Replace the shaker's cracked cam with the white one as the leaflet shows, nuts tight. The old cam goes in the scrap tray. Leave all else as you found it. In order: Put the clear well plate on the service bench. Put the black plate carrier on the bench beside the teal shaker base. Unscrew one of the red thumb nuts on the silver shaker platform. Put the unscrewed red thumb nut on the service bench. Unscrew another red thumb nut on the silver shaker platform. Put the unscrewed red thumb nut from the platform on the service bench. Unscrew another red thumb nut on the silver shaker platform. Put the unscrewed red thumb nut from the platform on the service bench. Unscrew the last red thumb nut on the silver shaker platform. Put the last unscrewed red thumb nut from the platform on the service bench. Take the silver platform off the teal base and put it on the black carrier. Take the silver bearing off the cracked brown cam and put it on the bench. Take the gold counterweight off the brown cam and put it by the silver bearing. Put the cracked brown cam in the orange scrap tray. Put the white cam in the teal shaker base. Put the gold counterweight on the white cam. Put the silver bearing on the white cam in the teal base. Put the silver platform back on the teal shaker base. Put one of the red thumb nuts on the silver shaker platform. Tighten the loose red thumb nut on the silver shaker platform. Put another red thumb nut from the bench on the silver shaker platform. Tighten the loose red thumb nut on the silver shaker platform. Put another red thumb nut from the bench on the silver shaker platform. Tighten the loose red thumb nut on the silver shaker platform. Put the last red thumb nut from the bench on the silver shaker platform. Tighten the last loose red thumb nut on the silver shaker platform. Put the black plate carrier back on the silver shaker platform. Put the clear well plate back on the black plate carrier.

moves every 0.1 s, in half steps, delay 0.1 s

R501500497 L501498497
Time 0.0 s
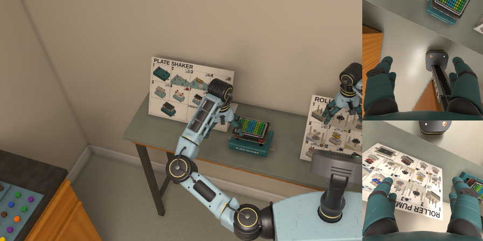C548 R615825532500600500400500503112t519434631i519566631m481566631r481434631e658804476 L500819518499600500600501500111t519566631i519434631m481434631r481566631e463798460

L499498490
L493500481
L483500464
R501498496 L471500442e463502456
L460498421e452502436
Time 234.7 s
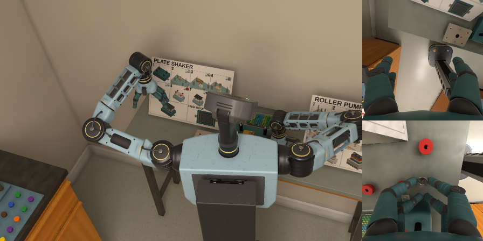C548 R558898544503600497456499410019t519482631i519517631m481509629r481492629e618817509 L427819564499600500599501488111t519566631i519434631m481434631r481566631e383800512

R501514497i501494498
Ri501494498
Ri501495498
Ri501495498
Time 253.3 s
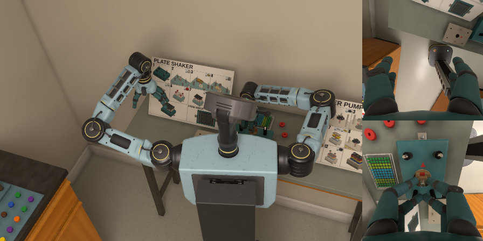C548 R532872569499600500458500409013t519486631i519514631m481506628r481494628e597808529 L427819564499600500599501488111t519566631i519434631m481434631r481566631e383800512

R610426475
R617426476
R619424476
R619424476
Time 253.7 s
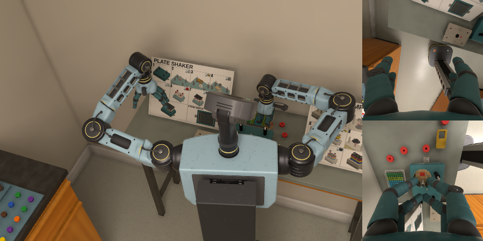C548 R551860565499600500458500409013t519486631i519514631m481506628r481494628e612803517 L427819564499600500599501488111t519566631i519434631m481434631r481566631e383800512

R618424474
R618424474
R618424474
R617424475
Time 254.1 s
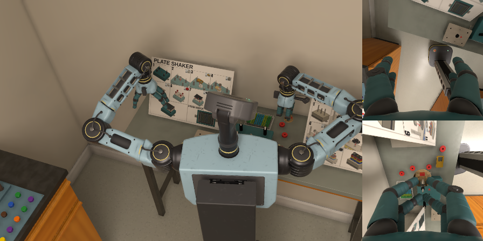C548 R571847561499600500458500409013t519486631i519514631m481506628r481494628e622801503 L427819564499600500599501488111t519566631i519434631m481434631r481566631e383800512

R617424475
R617422475
R616422473
R614426474
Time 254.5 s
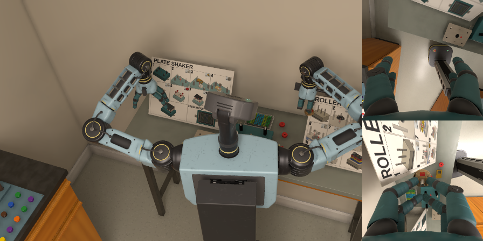C548 R588836558499600500458500409013t519486631i519514631m481506628r481494628e626800494 L427819564499600500599501488111t519566631i519434631m481434631r481566631e383800512

R606430475
R586444481
R562460486
R534478492
